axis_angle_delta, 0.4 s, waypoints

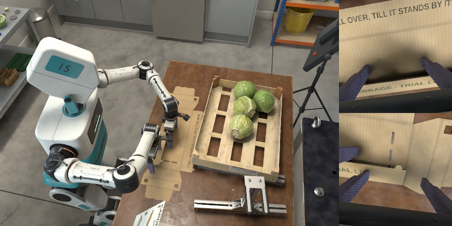R 395 -15 797, 1 2 -100, -13 -99 -2, 128. L 467 152 775, 1 0 -100, -13 -99 0, 127. Base. Camera 587 -807 2170, -8 62 -78, 100 9 -4

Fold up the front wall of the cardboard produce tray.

right position: -5.1 0.6 4.3; rotation: -0.90 0.37 -0.23 0.9
left position: -0.4 0.2 -1.8; rotation: 0.92 0.36 -0.15 1.7; gripper: 12.8
base: 0.0 0.0 0.0
